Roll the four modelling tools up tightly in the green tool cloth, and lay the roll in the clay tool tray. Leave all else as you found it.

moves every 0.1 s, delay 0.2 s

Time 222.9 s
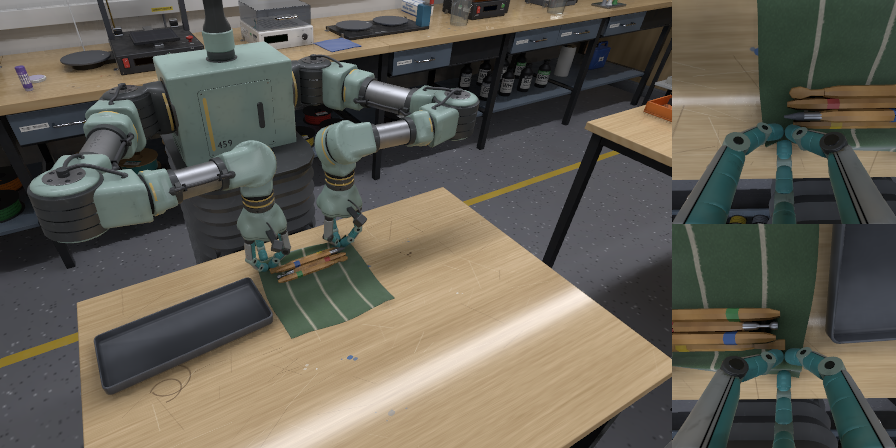C537 R460648416500600501400500507013t500491646i509505647m480512650e401583378 L498648435500600500445500417004t500510647i509496647m492496647e559588469

Rm509495498
Rm508496498
hold
hold
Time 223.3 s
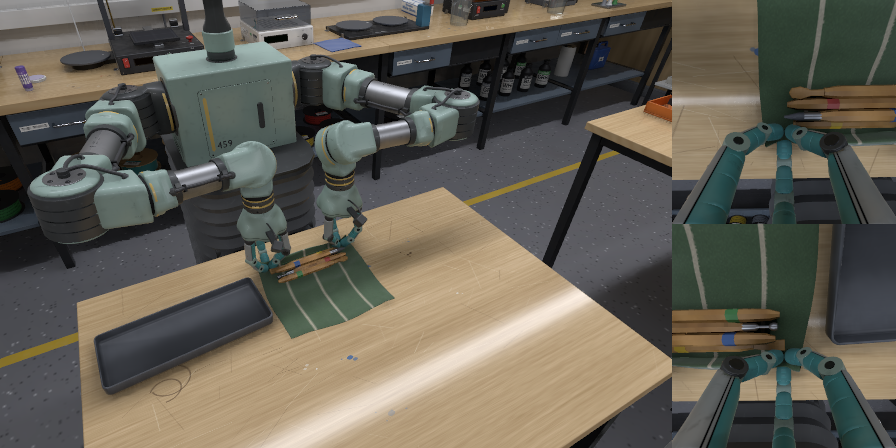C537 R460648416500600501400500507005t500491646i509505647m490506647e401583378 L498648435500600500445500417004t500510647i509496647m492496647e559588469

hold
hold
R500499500t500503500i497498500m504498499 L500501501t500496500i496501500
Rt500505500i495498500m506497499 L500500501t500494500i495502500
hold
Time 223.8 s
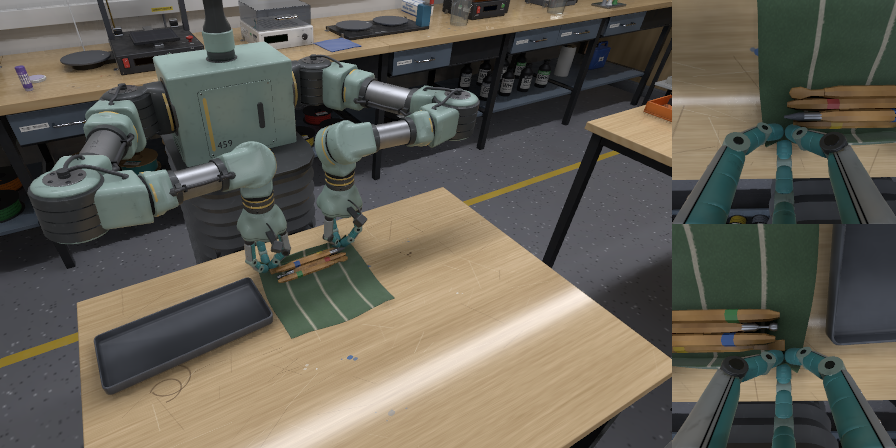C537 R460648416500600500400500507004t500491646i509505647m491505647e401583378 L498648435500600500445500417004t500510647i509496647m492496647e559588469

R499499501t500506500i494497499m502499499 Lt500498499i494503499
Rt500502499i493496498 Li493503499m502501499
Rt500506497i493496496m508495496 Lt500493497i493503496m507504496
Rt500512493i485492490m517490490 Lt500486493i486507490m515508491
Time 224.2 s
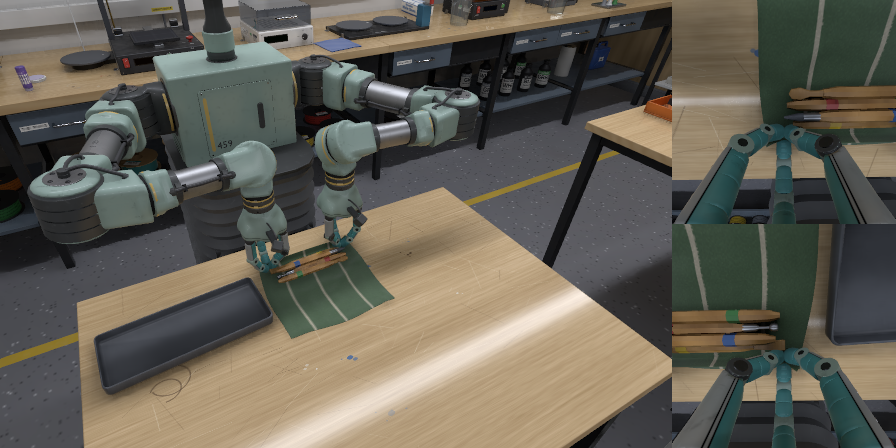C537 R460648416500600500400500506002t500493648i507504649m491505649e401582378 L498648435500600500445500417001t500508648i507497648m491495648e559588469

Rt500518490i479488485m524487485 L499501501t500481490i479510484m522512485
Rt500519489i477488483m526486483 Lt500481489i478511484m523513484
hold
L500499501
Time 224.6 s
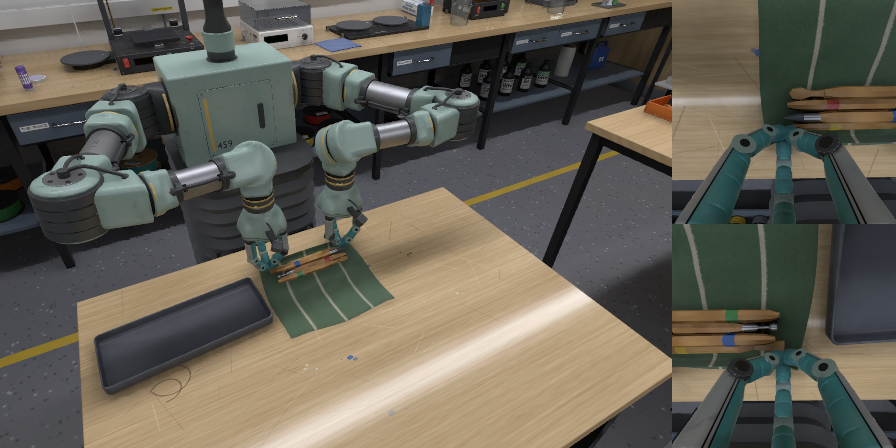C537 R460648416500600500400500506000t500494647i506502647m491504648e401583378 L498648435500600500445500417000t500507647i505499647m491495647e559588469

R500497500 L500498501
R499496500t500516490i480490486m523488485 L500497501
R499495500 L500495501
R499494501t500517490 L500494501
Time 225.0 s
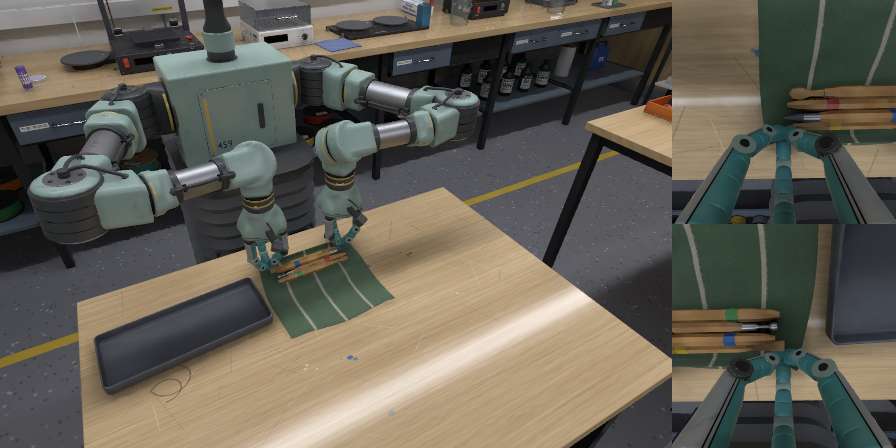C537 R460648416500600500400500506000t500493648i506502648m491504648e401582378 L498648435500600500445500417000t500507647i505498647m492494647e559588469

R499493501i479490485 L500494501
R500494501500499500500i479489485m524487484 L499494500
R499495501t500518490 L499494500
R499495500i478489484 L499495500
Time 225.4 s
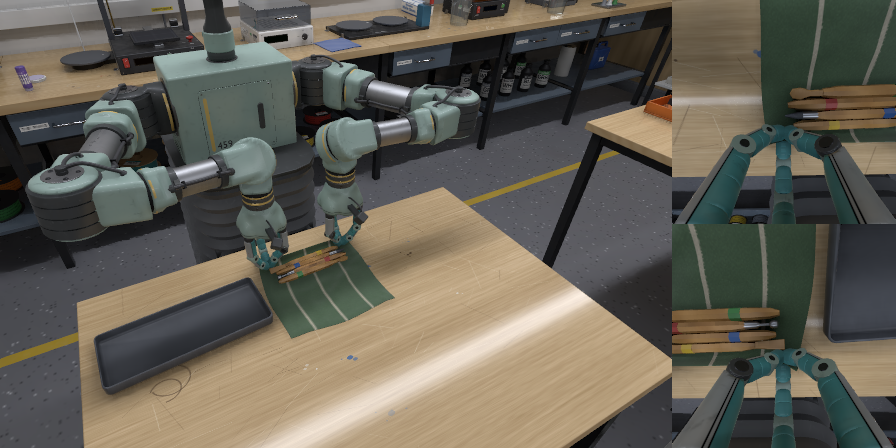C537 R460646416500600500400500506000t500493647i506502647m491504648e401581378 L498646435500600500445500417000t500507647i505498647m492494647e559586469

R499495500t500518489m525487483 L500496501
Rt500519489 L500496501
Ri477488483m526486482
hold
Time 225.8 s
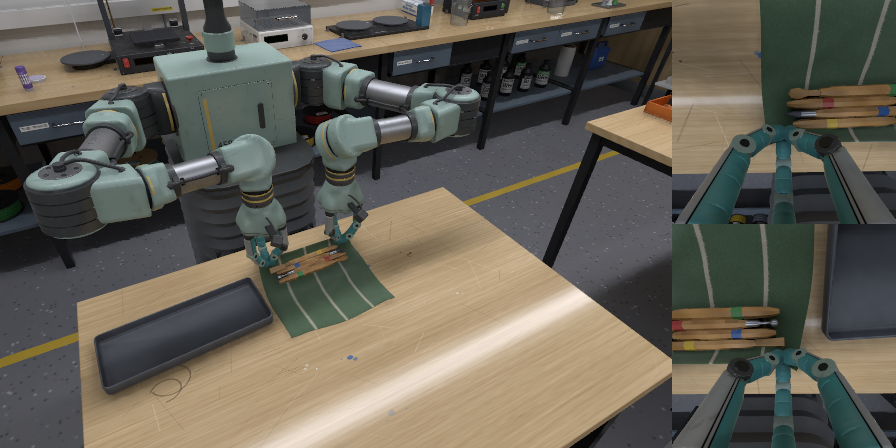C537 R460644416500600500400500506000t500493648i506502647m491504648e401580378 L498645435500600500445500417000t500507647i505498647m492494647e559585469

L499499501
hold
hold
hold
